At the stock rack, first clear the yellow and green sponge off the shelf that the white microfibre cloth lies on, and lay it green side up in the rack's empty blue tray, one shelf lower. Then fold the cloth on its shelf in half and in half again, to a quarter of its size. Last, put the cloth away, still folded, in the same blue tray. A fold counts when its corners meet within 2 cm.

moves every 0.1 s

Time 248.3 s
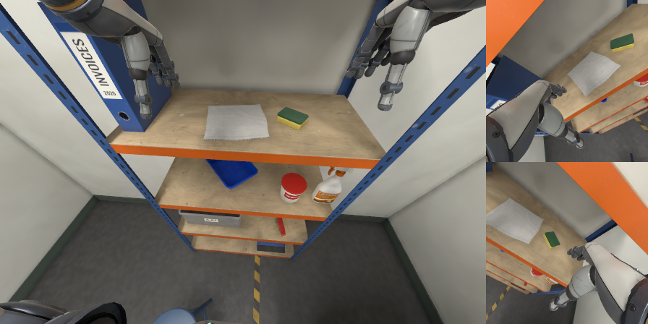C548 R551531320499600500510501599096t515488623i521606624m504606625r487607622l472604602e596515259 L462536326500600501490501401096t515512623i521394624m504394625r487393622l472396602e405506263

Rt500501500i500499500m500499500r500499500l500499500
R499504507501502500500t500505501i500495501m500495500r500495500l500497502 L500500499
R497511518502506500500i500493501 L500500497
R494519530503509500500t500507501i500493501m500495500r500495500 L499500496e497504501
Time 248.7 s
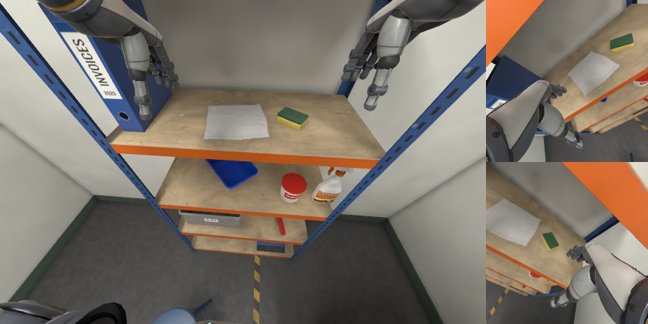C548 R550534325499600501516499599093t515493624i521599625m504602625r488602622l472602604e595515261 L462536325500600501490501401096t515512623i521394624m504394625r487393622l472396602e405506263

R493524538505511501500i500496500m500495500r500495500l500497501 L499500496
R492528543506512501500t500502500i500500499m500499500l500496502 L499501496
R493530543507512500500t500506501i500497500m500499500 L500500494
R494530543507512500500t500501500i500499500r500499500l500501500 L500500493
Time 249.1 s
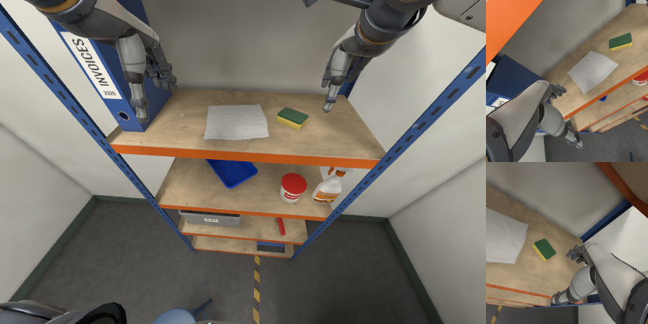C548 R547546343500600510533491594084t515499625i521596625m504599625r488598622l472598606e590517270 L462536323500600501490501401096t515512623i521394624m504394625r487393622l472396602e404507262

R494529543507512500500m500497500l501499500 L500500494e497504500
R494529544505513499500i500501500 L499500495e497504501
R494528546503514498500 L499500495e497503500
R494526547501515498500l500498501 L499500496
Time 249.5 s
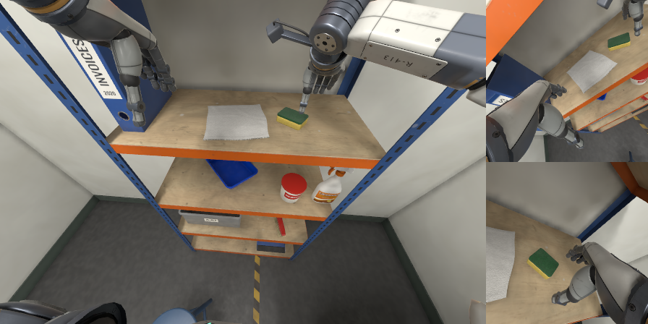C548 R545559363505599514550485585083t515498625i521596625m504596625r488597622l473597606e579521283 L462536320500600501490501401096t515512623i521394624m504394625r487393622l472396602e402509262

R494524545499515498500 L499500496
R495520539499513499500 L500500496
R496515530499510499500 L500500497
R498508518500506499500l500501500 L500500498e499503502
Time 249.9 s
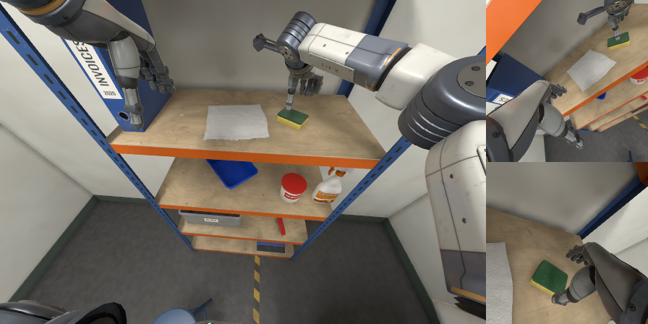C548 R544567377509599510564487576084t515498624i521596625m504596625r488597622l473595607e561526294 L461536319500600501490501400096t515512623i521394624m504394625r487393622l472396602e402509261

hold
Rl500501499
R500499500500500500500
R500500500
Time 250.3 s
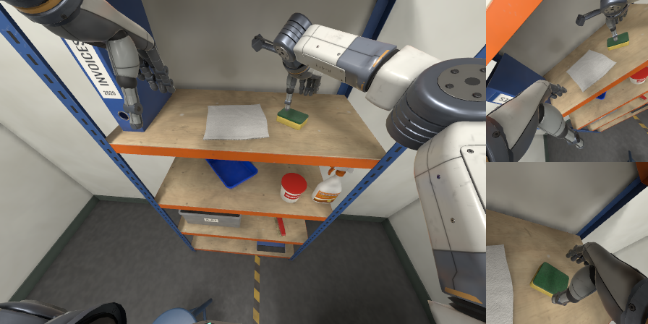C548 R544567378509599510565486575084t515498624i521596625m504596625r488597622l473594607e558527295 L461535319500600501490501401096t515512623i521394624m504394625r487393622l472396602e402510262

hold
hold
R499511500500499500500
R497522501500498500500
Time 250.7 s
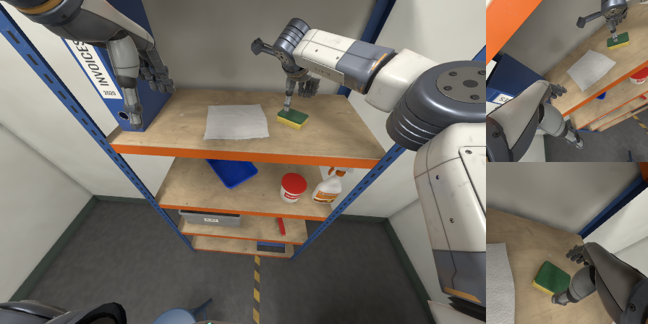C548 R543570378509599510564486576084t515498624i521596625m504596625r488597622l473594607e558528295 L461535319500600501490501401096t515512623i521394624m504394625r487393622l472396602e402510262

R498526501
R499524501
R500521500
R500518500
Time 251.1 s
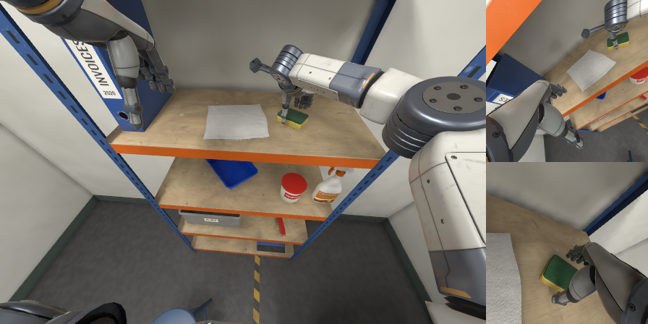C548 R543579378509599510563486576084t515498624i521596625m504596625r488597622l473594607e560532296 L461535319500600500490500401096t515512623i521394624m504394625r487393622l472396602e402510262

R500511500
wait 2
R500500500
Rt500505500i500494500m500494500r500494500l499494502
Rt500512500i500488500m500488500r500488500l499487502
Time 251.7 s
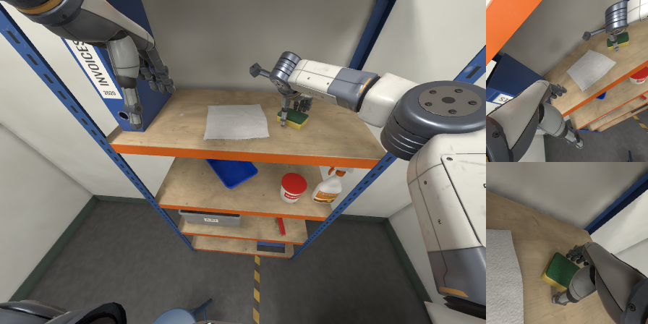C548 R543582378509599511563486576083t515498625i521596625m504596625r488597622l473593608e560534296 L461535319500600501490500401096t515512623i521394624m504394625r487393622l472396602e402510262

Ri500488500m500488500r500488500l499494501
Rt500511500i500488500m500488500r500488500
Rt500503500i500495500m500495500r500495500l500499499
Rt500503500i500495500m500495500r500495500
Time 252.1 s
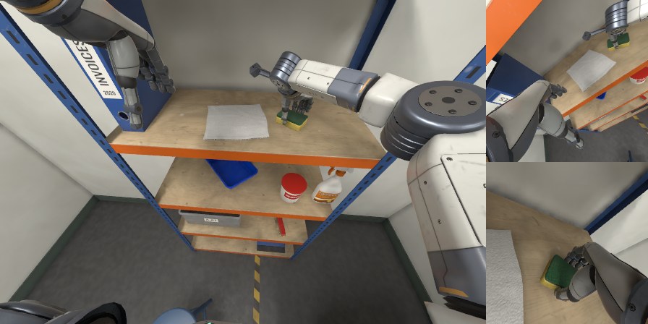C548 R543582378509599511563486576057t515509625i521581625m504581625r488582622l472584609e560534296 L461535319500600501490500401096t515512623i521394624m504394625r487393622l472396602e402510262

Rt500504500
Rl500499500
hold
Rt499505500
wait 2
Ri500498500r500494500l500495500
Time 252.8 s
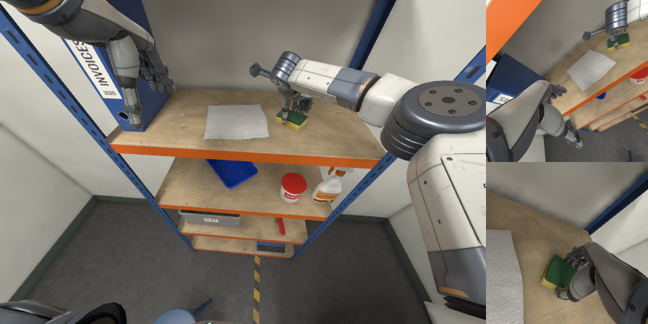C548 R543582378509599511563486576054t515511625i521580625m504579626r488580622l472581609e560534296 L461535319500600501490500401096t515512623i521394624m504394625r487393622l472396602e402510262

Rt500505500i500497500m500498500
R500498500
R500489500
R499479498t500506499i500497499m500498499r500497500l500499500
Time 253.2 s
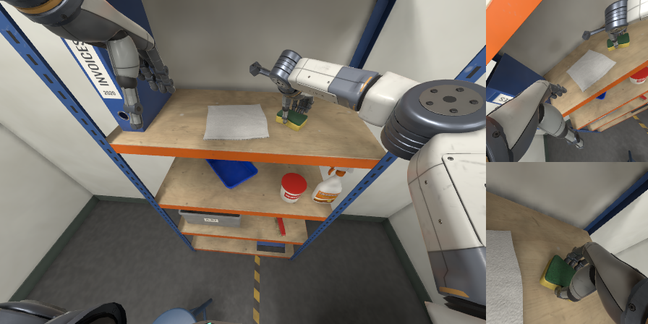C548 R543581378509599510563486576052t515511625i521579625m504579626r488575622l472576609e560533296 L461535319500600501490500401096t515512623i521394624m504394625r487393622l472396602e402510262

R494478487501497500500
R489485475502494500500i500497500m500498500l500498500
R485496465503492499500t500505500m500498500r500497500
R481503458504490499500i500497500
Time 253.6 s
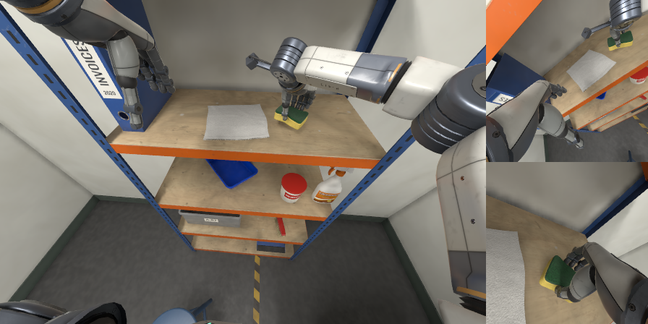C548 R538574369509599514557483580050t516513624i521577625m504577625r487574622l472574609e567527292 L461535319500600500490500401096t515512623i521394624m504394625r487393622l472396602e402510262

R479506454504488499500m500497500l500499500
R479505453504487499500m500498500l500499500e519490487
R478504453503486498500t499504500r500498499
R477503453503486498500r500497499l500499500
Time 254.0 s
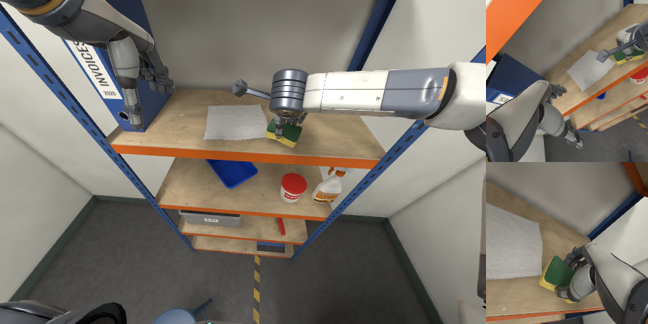C548 R528576350507597522541477588049t516512625i521577625m504576625r487573622l472573609e575523286 L461536319500600500490500401096t515512623i521394624m504394625r487393622l472396602e402510262

R477503454503486498500t499503500i500499500
R476504455503485498500
R476507457503485498500
R478511461502487498500
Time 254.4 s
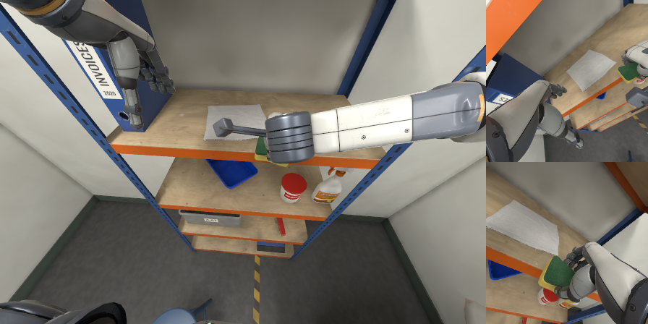C548 R518577331505596529520471593050t516511625i521577625m504576625r487572622l472573609e576521285 L461536319500600500490500401096t515512623i521394624m504394625r487393622l472396602e402510262

R482513470501490498500t499503500
R487513481500494499500
R493509491500497500500
Rt500505499i500498500
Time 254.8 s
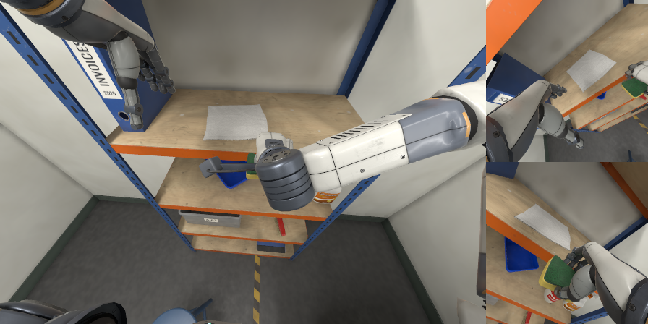C548 R512582321503595531510469595051t515511625i521577625m504576625r487572622l472573609e573522287 L461536319500600500490500401096t515512623i521394624m504394625r487393622l472396602e402510262

Rt500506499
R500500500m500498500
Rm500499500
R500502500t499504500 L500502500
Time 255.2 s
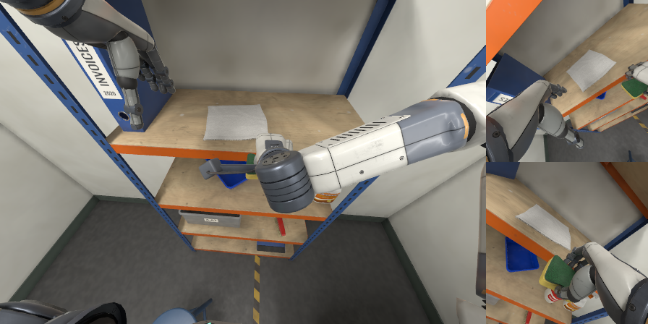C548 R512582321503595531510469595049t516512624i521577625m504576626r487572622l472573609e573522287 L461536319500600501490500401096t515512623i521394624m504394625r487393622l472396602e402510262

R500505500e499504499 L500505500e500506501
R500510500t499503500i500499500e500508499 L500510500e500511501
R500513500e500513499 L500513500e501514500
R500516500e500517500 L500517500e500517500
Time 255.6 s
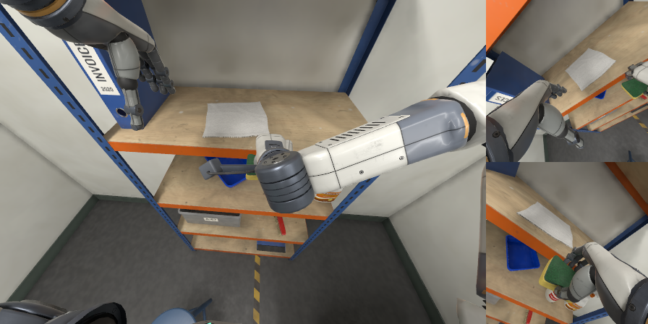C548 R512582321503595531510469595050t516511624i521577625m504576626r487572622l472573609e572522287 L461536319500600500490500401096t515512623i521394624m504394625r487393622l472396602e402510262

R500520500e500520500 L500520500e500520500
R500524500e499523501 L500524500e499522500
R500526500e499523502 L500525500e499522500
R500523500e499521501 L500522500e499521500
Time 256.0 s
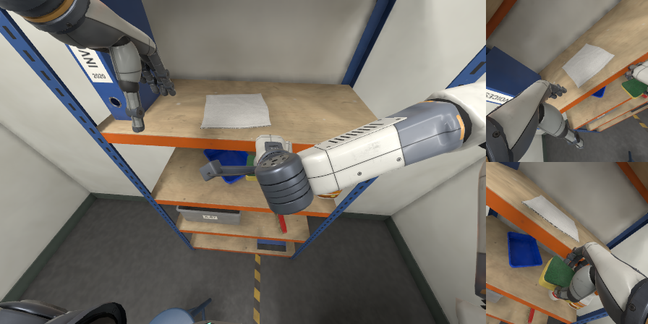C548 R512583321503595531510469595050t516511624i521577625m504576626r487572622l472573609e572522288 L461537319500600501490501401096t515512623i521394624m504394625r487393622l472396602e401510262

R500521500e500521500 L500521500e500520500
R500520500e500521500 L500521500e500521500
R500521500e500521500 L500521500e500521500
R500521500e500521500 L500521500e500521500
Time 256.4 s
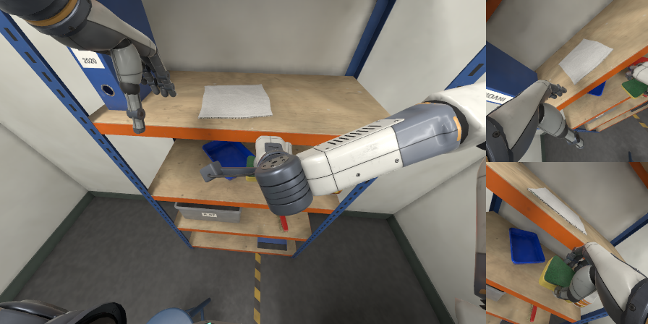C548 R512584321503595531510469595050t516511624i521577625m504576626r487572622l472573609e572522288 L461537319500600501490501401096t515512623i521394624m504394625r487393622l472396602e401510262

R500520500e500520500 L500520500e500520500
R500518500e500519499 L500519500e500519500
R500520500e500520500 L500520500e500520500
R500520500e500520500 L500520500e500520500
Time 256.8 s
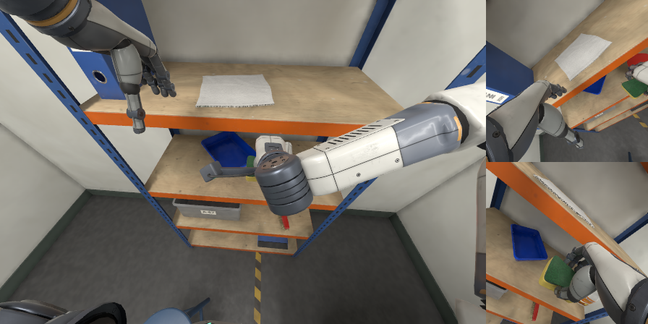C548 R512584321503595531510469595050t516511624i521577625m504576626r487572622l472573609e572522288 L461537319500600501490501401096t515512623i521394624m504394625r487393622l472396602e401510262

R500520500e500520500 L500520500e500520500
R500519500e500519499 L500519500e500520500
R500521500e500521500 L500521500e500521500
R500521500e500521500 L500521500e500520500
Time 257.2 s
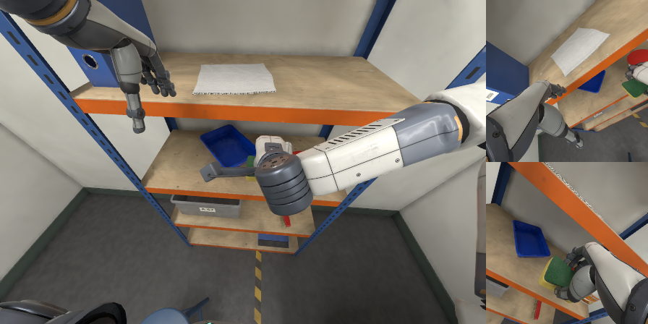C548 R512584321503595531510469595050t516511624i521577625m504576626r487572622l472573609e572522288 L461537319500600501490501401096t515512623i521394624m504394625r487393622l472396602e401510262

R500519500e500520500 L500520500e500520500
R500518500e500519499 L500519500e500519500
R500519500e500519499 L500519500e501519500
R500521500e500521500 L500520500e500520500
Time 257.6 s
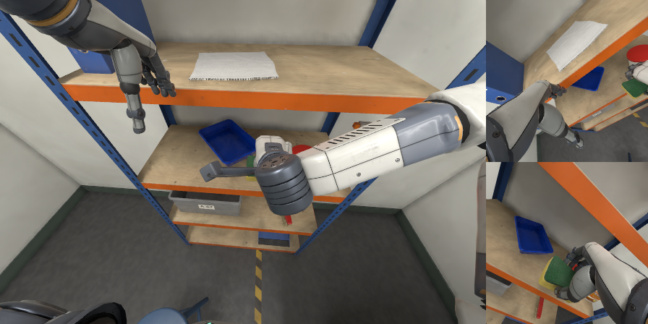C548 R512583321503595531510469595050t516511624i521577625m504576626r487572622l472573609e572522288 L461537319500600501490500401096t515512623i521394624m504394625r487393622l472396602e401510262

R500520500e500521500 L500520500e500520500
R500520500e500520500 L500520500e500520500
R500520500e500520500 L500520500e500520500
R500521500e500520500 L500520500e500520500
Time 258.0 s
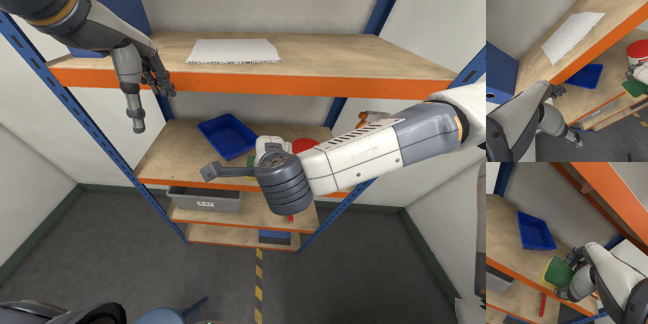C548 R512583321503595531510469595050t516511624i521577625m504576626r487572622l472573609e572523288 L461537319500600501490500401096t515512623i521394624m504394625r487393622l472396602e401511262

R500520500e500520500 L500520500e500521500
R500520500e500520500 L500520500e500521500
R500520500e500521500 L500521500e500521500
R500521500e500521500 L500521500e500521500
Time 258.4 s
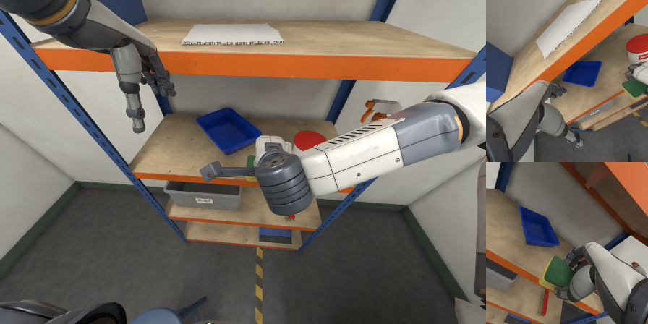C548 R512583321503595531510469595050t516511624i521577625m504576626r487572622l472573609e572522288 L461537319500600501490500401096t515512623i521394624m504394625r487393622l472396602e401510262

R500521500e500521500 L500521500e500521500
R500521500e500521500 L500520500e500521500
R500519500e500520499 L500519500e501520500
R500516500e501518498 L500516500e502519500
